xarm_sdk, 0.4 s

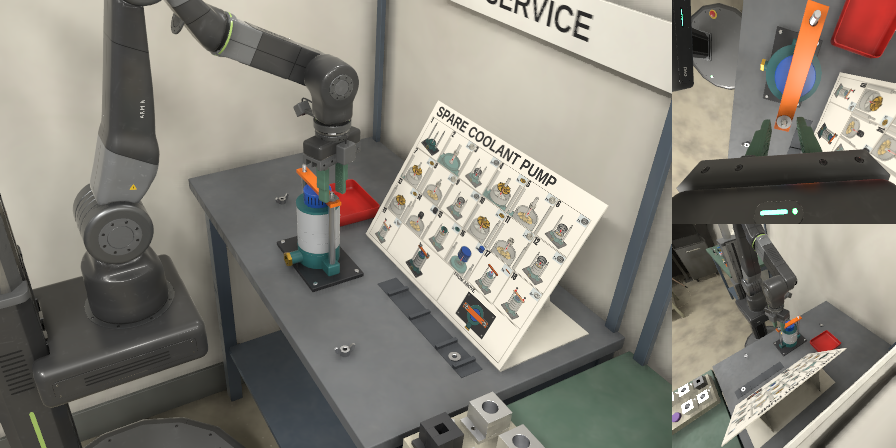R 464 -61 209, 0 0 -100, 94 34 0, 36. Base. Camera -42 -1059 873, 38 74 -55, 89 -46 0
arm.set_servo_cartesian([463.5, -60.7, 209.4, -179.8, 0.2, 109.8])
arm.set_gripper_position(278)
base.move(0.0, 0.0, 0.0)

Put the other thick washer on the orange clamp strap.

arm.set_servo_cartesian([482.4, -123.6, 206.1, -179.8, 0.1, 107.5])
base.move(-0.1, 0.0, 0.0)
